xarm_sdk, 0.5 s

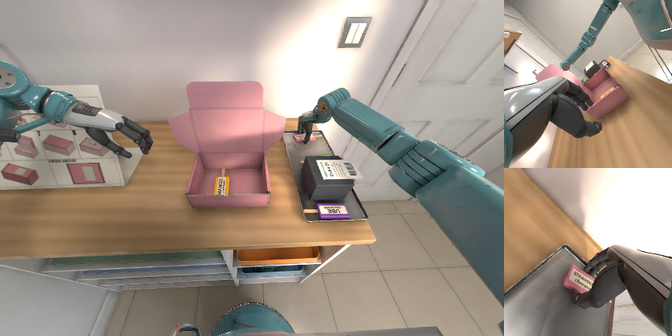R 729 -243 22, 0 0 -100, 100 3 0, 52, tips 15 13 125, 21 80 125, 4 80 125. L 502 282 162, 2 -26 -97, -7 96 -26, 36, tips 15 -21 124, 21 -72 125, 4 -73 125. Base. Camera 167 -4 452, 67 -3 -74, -4 -100 0
right.set_servo_cartesian([729.1, -242.9, 22.5, 179.8, -0.1, 91.4])
right.set_gripper_position(458)
right.move_thumb(15.2, 13.4, 124.5)
right.move_index(21.4, 80.0, 125.4)
right.move_middle(3.8, 80.3, 125.3)
left.set_servo_cartesian([502.1, 281.8, 161.5, -165.2, 0.0, -175.9])
left.set_gripper_position(321)
left.move_thumb(15.3, -21.2, 124.1)
left.move_index(21.3, -72.2, 125.0)
left.move_middle(4.3, -72.8, 125.3)
base.move(0.0, 0.0, 0.0)

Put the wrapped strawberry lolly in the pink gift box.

right.set_servo_cartesian([724.5, -242.3, 18.4, 180.1, -0.2, 91.5])
right.set_gripper_position(436)
right.move_thumb(15.3, 16.0, 124.5)
right.move_index(21.4, 78.0, 125.4)
right.move_middle(3.8, 77.8, 125.3)
left.set_servo_cartesian([502.1, 281.9, 161.5, -165.2, 0.0, -175.9])
left.set_gripper_position(322)
left.move_thumb(15.5, -20.7, 124.3)
left.move_index(21.2, -72.3, 125.0)
left.move_middle(3.9, -73.0, 125.7)
